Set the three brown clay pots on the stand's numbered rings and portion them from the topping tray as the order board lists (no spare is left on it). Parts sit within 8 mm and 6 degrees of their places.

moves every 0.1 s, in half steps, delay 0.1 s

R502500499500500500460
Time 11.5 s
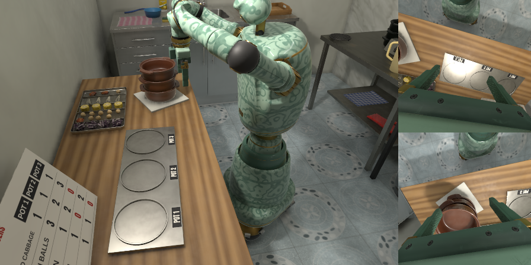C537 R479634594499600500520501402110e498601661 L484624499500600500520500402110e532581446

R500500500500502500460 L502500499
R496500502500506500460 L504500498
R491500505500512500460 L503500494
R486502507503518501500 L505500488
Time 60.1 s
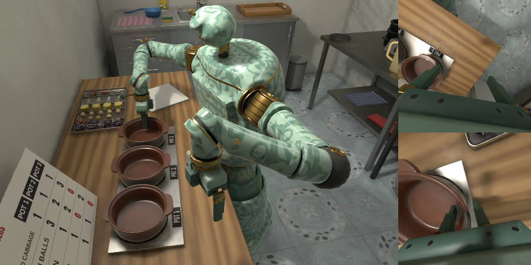C537 R437689519501600493493507600038e435626595 L503643366500600500545499410110e571614365

R480432508500488500500
R459438512503478501518
R442460515503472501500
R433484515503468501500
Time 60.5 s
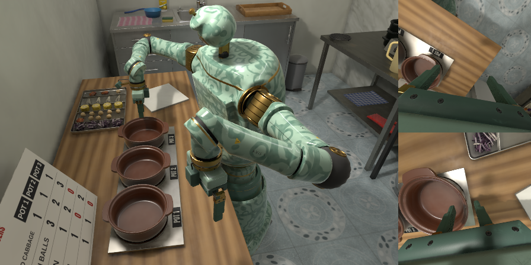C537 R432677521501600493485507599056e436622597 L503643366500600500545500410110e571614365

R431496516503466501500
R433500515503464501500
R431500514504464503500
R431500516504466503500
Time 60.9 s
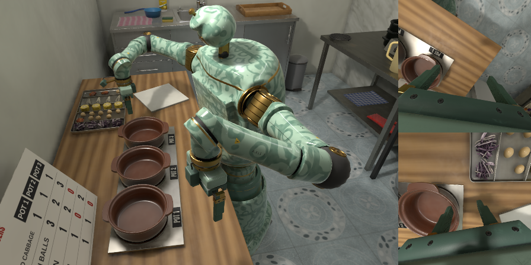C537 R415675525503600496456505590056e435620596 L503643366500600500544499410110e571614365

R432502518502466504500
R431502516502466504500
R433504515502464504500
R434510517502464504500
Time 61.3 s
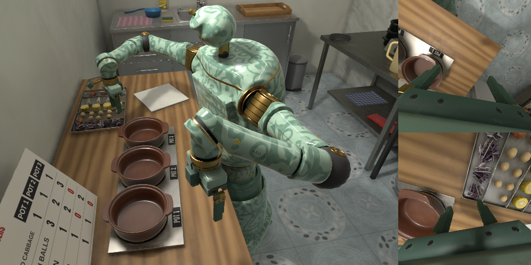C537 R400675529503600498434503575056e433619593 L503643366500600500545499410110e571614365

R432522518502466504500e487494480
R434536517502468504500
R454552511502476504500
R474562507502486504500
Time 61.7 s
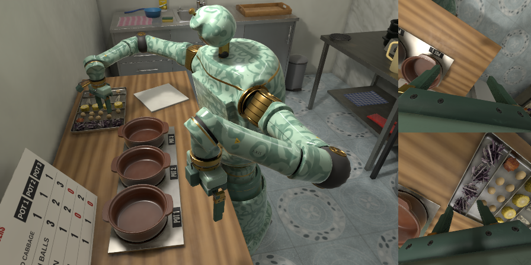C537 R387680532502600500419502558056e430619589 L503643366500600500545499410110e571614365

R488550504
R498532501
R500514500
hold
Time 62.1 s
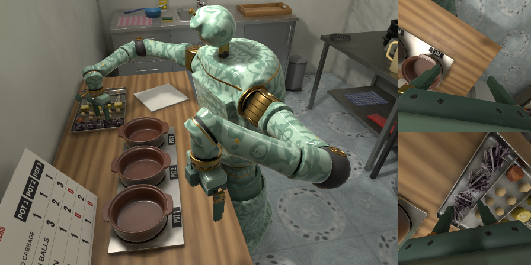C537 R383691533501600501415500553056e429623587 L503643366500600500545499410110e571614365

hold
hold
R503502501
R502506499
R500508500
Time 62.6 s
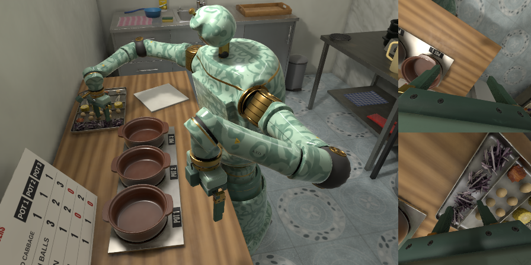C537 R383692533500600501415500553056e429623587 L503643366500600500545500410110e571614365

R499508498
R501508497
R501508497
R500510500499498498500
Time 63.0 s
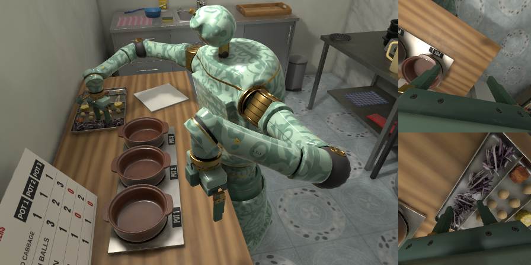C537 R383694532500600501415500553056e429624586 L503643366500600500544500410110e571614365

R500508500
R500508500
R500508500
R501508502
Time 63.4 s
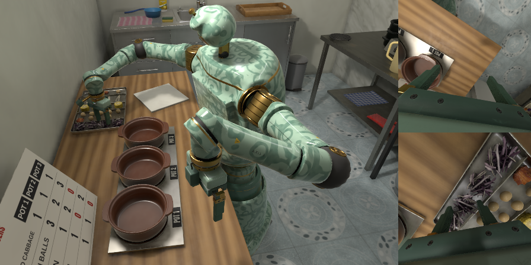C537 R383696532501600500415501553056e428625586 L503643366500600500544499410110e571614365

R501510502
R502510499
R502510499
R500510500
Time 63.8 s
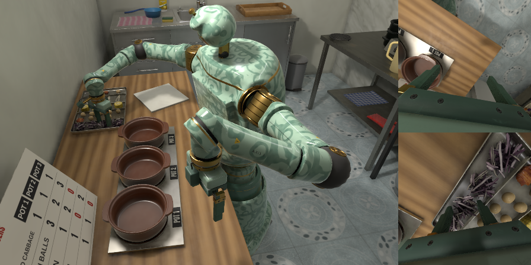C537 R383698532501600500415501553056e428626586 L503643366500600500545499410110e571614365

R500510500
R500508500
R502508499
R502506499
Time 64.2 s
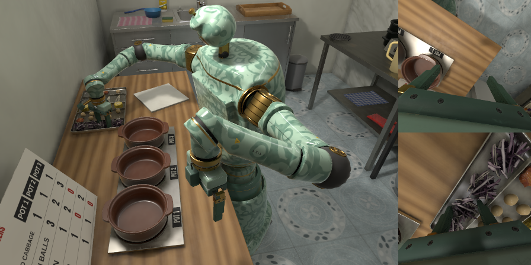C537 R383701532501600500415501553056e428627585 L503643366500600500545500410110e571614365

hold
hold
R501498502500500500497
R501498502500500500496
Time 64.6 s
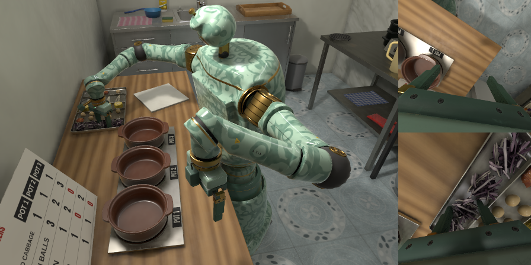C537 R383701532501600500415501553053e428627585 L503643366500600500545500410110e571614365

R500498500500500500497
hold
R500500500500500500497
hold
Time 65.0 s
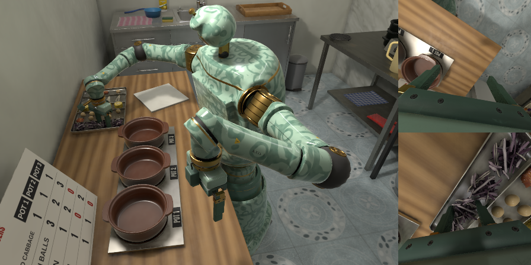C537 R383701532501600500415501553047e428627585 L503643366500600500545500410110e571614365

R503500501500500500497
hold
R500498500
hold
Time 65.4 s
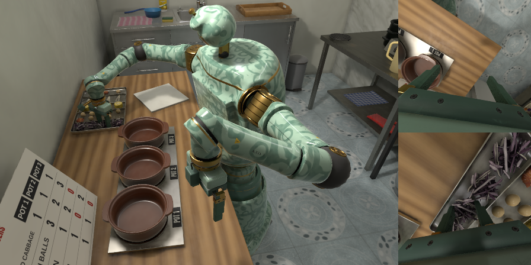C537 R383701532501600501415501553046e428628585 L503643366500600500545500410110e571614365

hold
hold
R501492502
R501480502
R502464499
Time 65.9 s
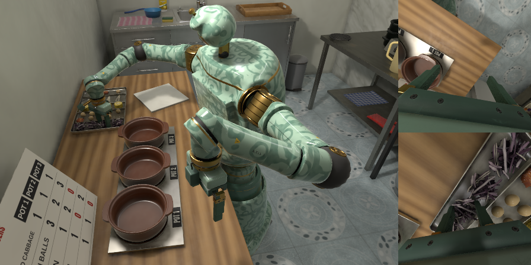C537 R383701532501600500415501553046e428627585 L503643366500600500545499410110e571614365

R502448499
R504430498
R512418496
R534420487
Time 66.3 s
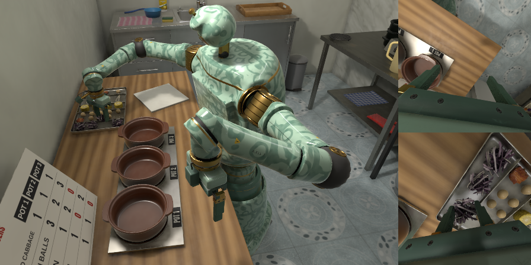C537 R383690532501600500415501553046e429623587 L503643366500600500545499410110e571614365

R558432476
R575456467
R586478462
R590492460499498498500
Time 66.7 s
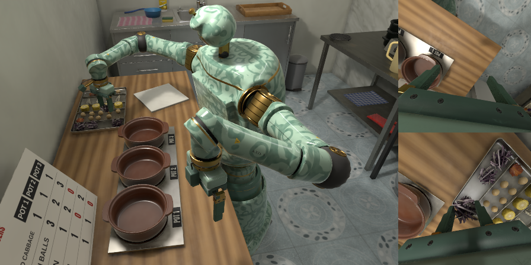C537 R394675527501600500415500553046e431618589 L503643366500600500545500410110e571614365

R591498459
R592500456
R593500453e487494475
R591502454
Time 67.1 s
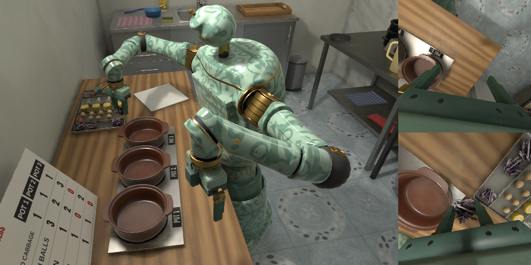C537 R416674516501600500414500552046e429617587 L503643366500600500545499410110e571613365

R588508456
R585524460
R577540466
R550558478
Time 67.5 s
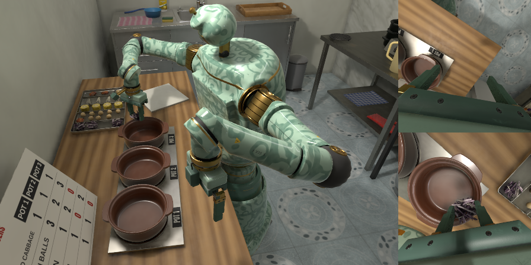C537 R433676508501600500414500552046e426618580 L503643366500600500544499410110e571613365

R525570491
R511562499
R506546499
R502530499
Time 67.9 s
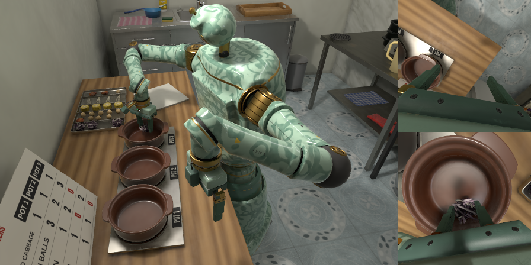C537 R440690505501600500415501552046e424626575 L503643366500600500544499410110e571613365

R501520502
R501510502
hold
hold
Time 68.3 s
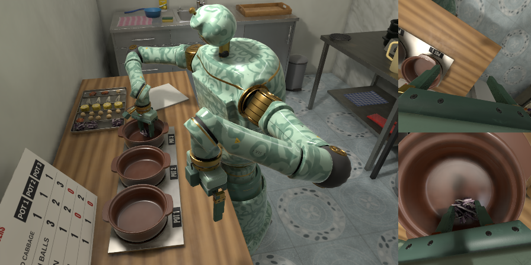C537 R440695505501600500414501552046e424629575 L503643366500600500544499410110e571613365

hold
R500500500
R502502499
R502506499
R500506500
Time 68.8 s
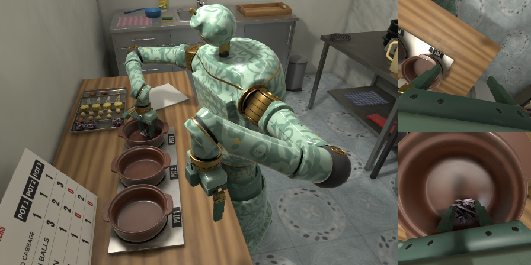C537 R440695505501600500414501552046e424629575 L503643366500600500545499410110e571613365

R500506500
R502506499
R502506499501498502500
R502506499
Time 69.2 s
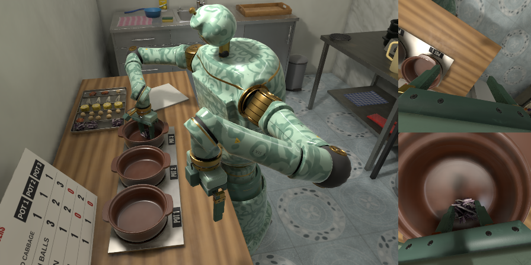C537 R440697505501600500414501552046e424630574 L503643366500600500544499410110e571613365

R500498500500500500500
hold
hold
hold
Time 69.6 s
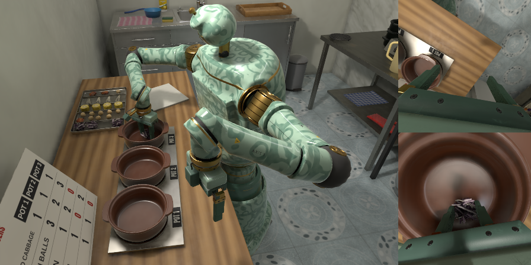C537 R440697505501600500414501551046e424630574 L503643366500600500545500410110e571613365

hold
hold
R500500500500500500510
hold
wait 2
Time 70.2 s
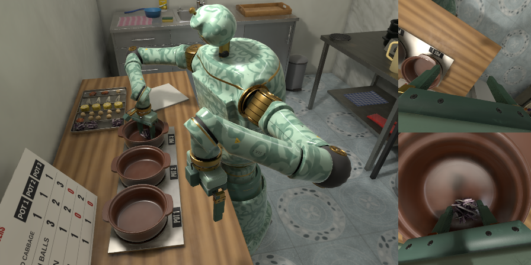C537 R440697505501600500414501551056e424630574 L503643366500600500544499410110e571613365

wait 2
R503490501
R503478501
R501462502
R499444503
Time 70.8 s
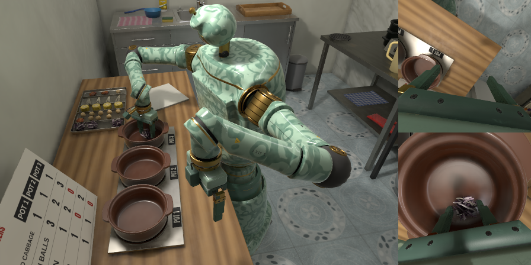C537 R440692505501600500414501551056e424627574 L503643366500600500545500410110e571613365

R494426505500498500500
R486418512500494500497
R462436531500486500508
R438462550500478500497
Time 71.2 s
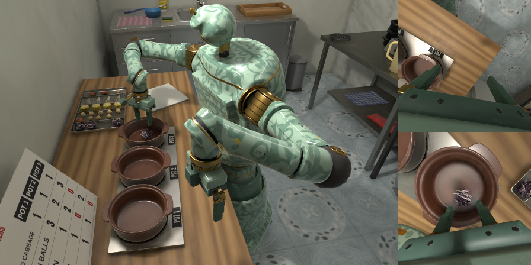C537 R438678507501600500412501548053e424621577 L503643366500600500544500410110e571613365

R426482561500472500500
R421492564502470499500
R422498566503470501496
R420502567501472502497
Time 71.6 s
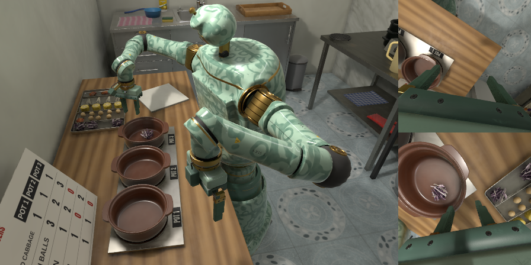C537 R419674522501600500403501526049e433617593 L503643366500600500545500410110e571613365

R418502568501472502500
R420502567501470502497
R418504563501470502500
R420510563501472502497
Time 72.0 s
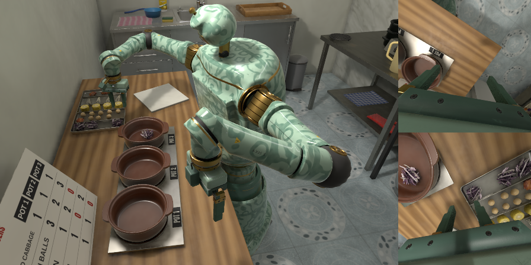C537 R403674535501600500400501506044e437618598 L503643366500600500544500410110e571613365

R423526561501474502500
R431542557503474501497
R448562543503480501500
R469578527501488502497e494516492
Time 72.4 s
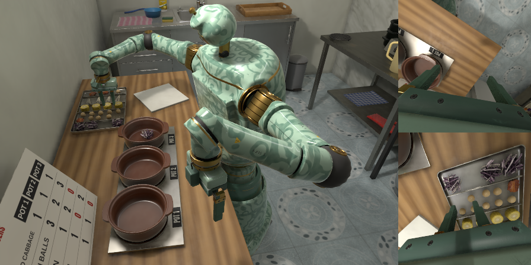C537 R387681548501600500401501486038e438619599 L503643366500600500544500410110e571613365

R486574512
R496560502
R500544500
R500532500
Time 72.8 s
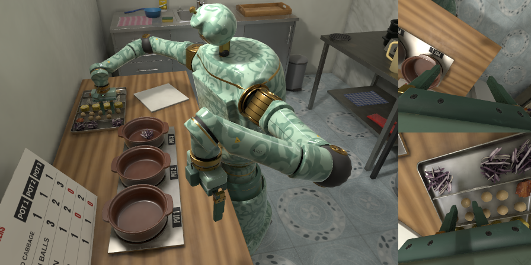C537 R384697550501600501401501483035e436623597 L503643366500600500544500410110e571613365

R500524500
R500518500
R500510500
hold
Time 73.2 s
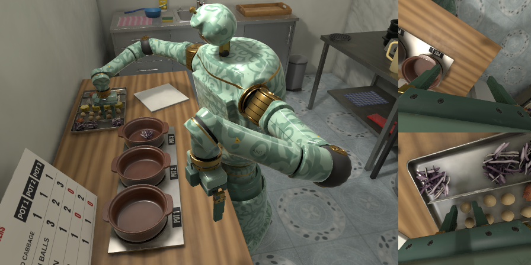C537 R384701550501600501401501483035e435625596 L503643366500600500544499410110e571613365

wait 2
R500498500500500500497
R500498500500500500496
R502500499500500500508
R502500499500500500497
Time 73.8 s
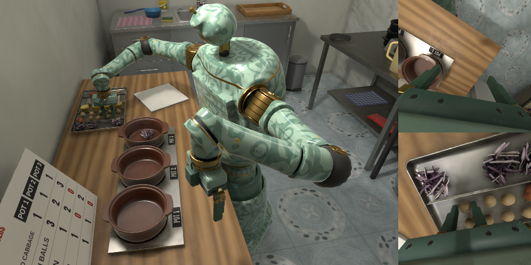C537 R384701550501600501401501483031e435625596 L503643366500600500544499410110e571613365

hold
R501498502500500500497
hold
R500500500500500500497
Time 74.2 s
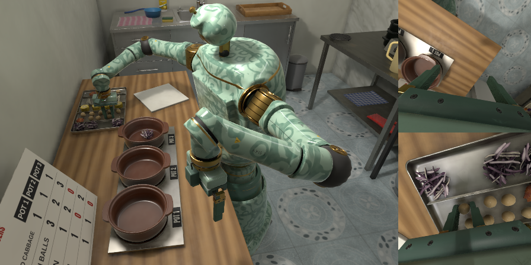C537 R384701550501600501401501483025e435625596 L503643366500600500544499410110e571613365

R500500500
hold
hold
R500500500500500500497
R500500500500500500496
R501500502500500500508
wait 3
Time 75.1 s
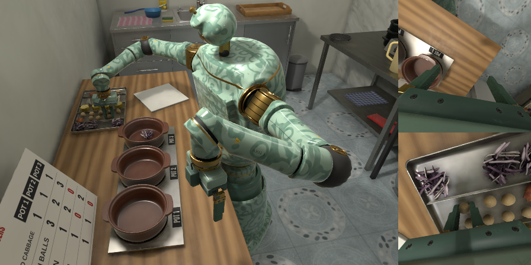C537 R384701550501600501401501483023e435625596 L503643366500600500545500410110e571613365

R500490500
R500478500
R500462500
R500444500
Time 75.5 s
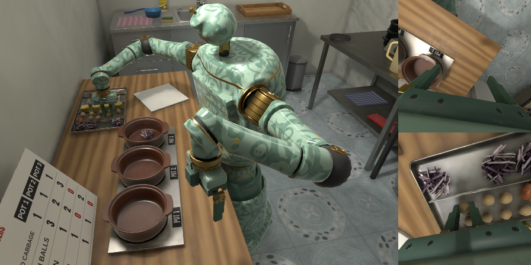C537 R384698550501600501401501483023e436624596 L503643366500600500544499410110e571613365

R506426495500498500500
R518414486500494500500
R538422469500488500500
R555438451502482499500
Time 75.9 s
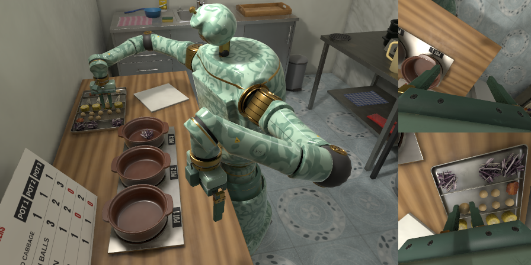C537 R387681548500600500402500480023e437620599 L503643366500600500545499410110e571613365

R568460440502476499500
R576478435499474498500
R580492433499474498500e486488482
R581498430501472497500
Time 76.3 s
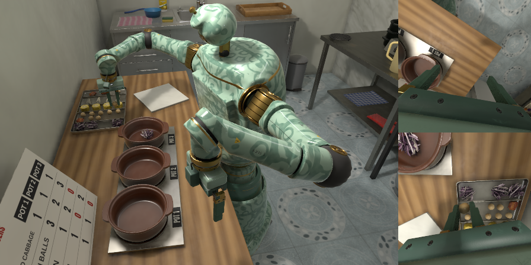C537 R404674532499600501408500461023e436616597 L503643366500600500544499410110e571613365

R580500429501472497500
R581500430499472498500
R580510433497474499500
R573524437499476498500
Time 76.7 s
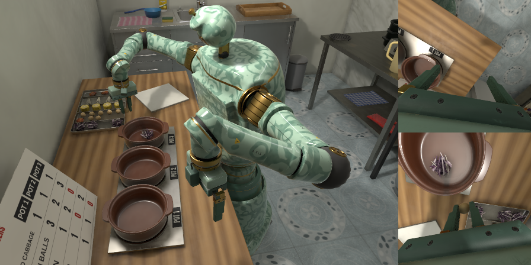C537 R419674519499600501417500444023e432615591 L503642366500600500545499410110e571614365

R554550451499480498500
R534570471499486498500
R519570488
R509558500
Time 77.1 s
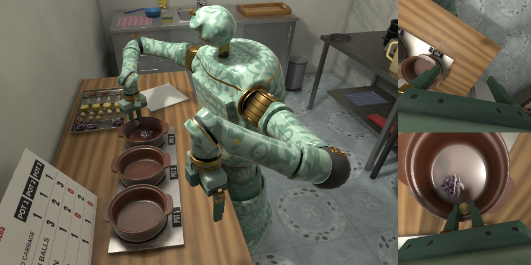C537 R429686510500600502425501434023e426618581 L503643366500600500545499410110e571614365

R504544500
R502532499
R500522500
R500516500
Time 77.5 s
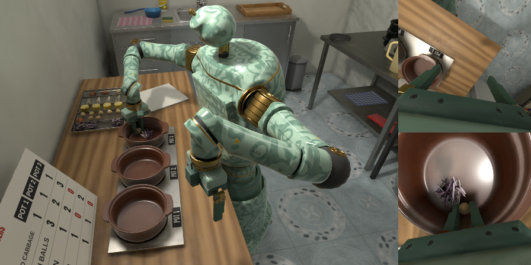C537 R429695510500600501425501434023e425624580 L503643366500600500545500410110e571614365

R500510500
hold
hold
R501498502500500500515
R501498502500500500510
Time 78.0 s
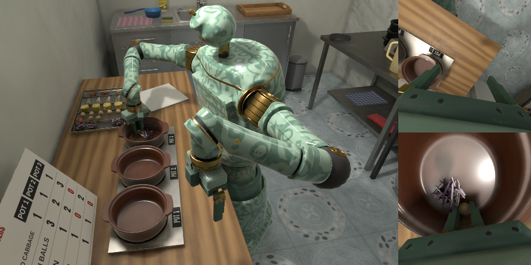C537 R429697510500600501425501434023e425625580 L503643366500600500545500410110e571614365

hold
hold
hold
hold
R502492499
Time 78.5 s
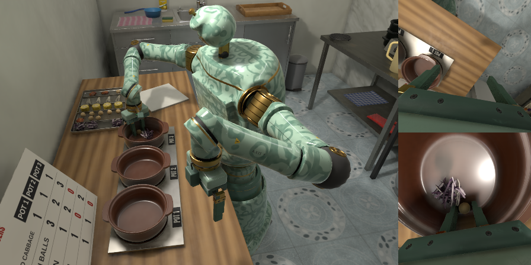C537 R429696510500600501425501434033e425625580 L503643366500600500545500410110e571614365

R502482499
R500464500
R498446501
R496428505
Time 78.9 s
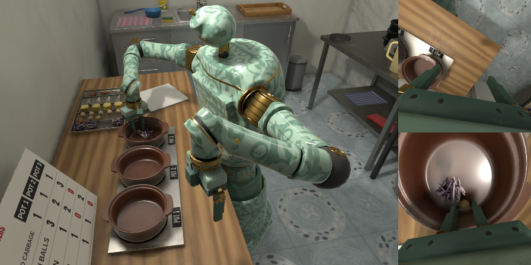C537 R429689510500600501425500434033e426621581 L503643366500600500545499410110e571614365

R487418514500504500500
R467434536500512500500
R447458557500518500500
R435480570500522500500e535492554
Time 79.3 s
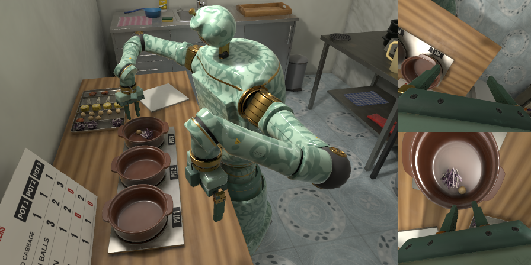C537 R422675517500600500420500440033e431615589 L503643366500600500545500410110e571614365

R432494572503522501500
R433498574503522501500
R432500572500524500500
R430500573501524502500
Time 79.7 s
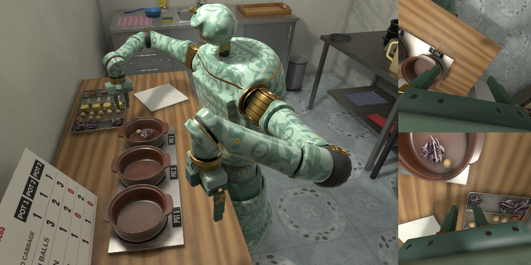C537 R407674533500600500411501455033e438616599 L503643366500600500544500410110e571613365

R431502575501522502500
R433506574501522502500
R435514575503524501500
R436530572503522501500
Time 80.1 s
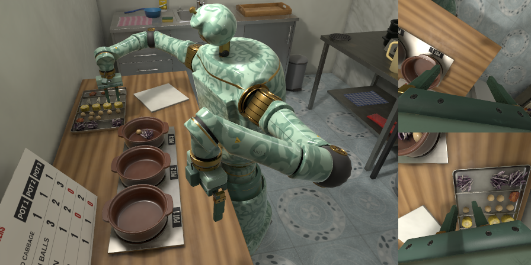C537 R392675549500600500404501471033e441618603 L503643366500600500544500410110e571613365

R439546564501520502500
R452564546501514502500
R471576527501508502500
R488570511
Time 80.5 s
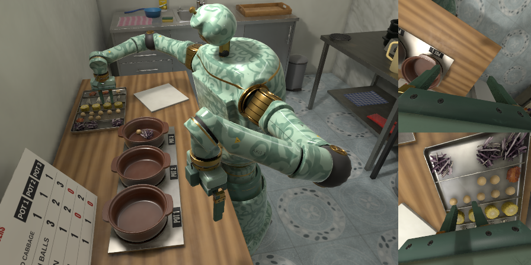C537 R382688559501600501402501482033e440621601 L503643366500600500544500410110e571613365

R496556502
R500542500
R503532501
R501522502
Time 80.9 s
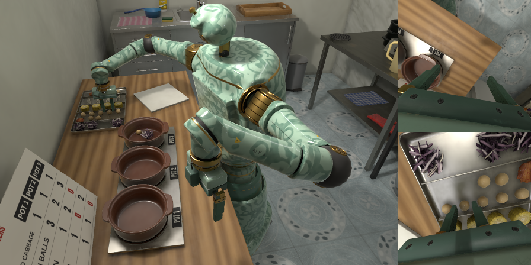C537 R382698560500600501402500482033e439624600 L503643366500600500544500410110e571613365

R500516500
R500510500
hold
hold
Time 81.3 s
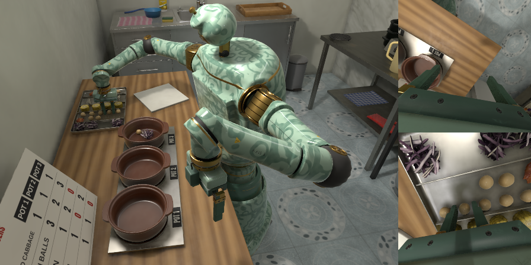C537 R382701560500600501402500482033e438625600 L503643366500600500544499410110e571613365

hold
R503498501500500500497
R503498501500500500496
hold
R500500500500502500497
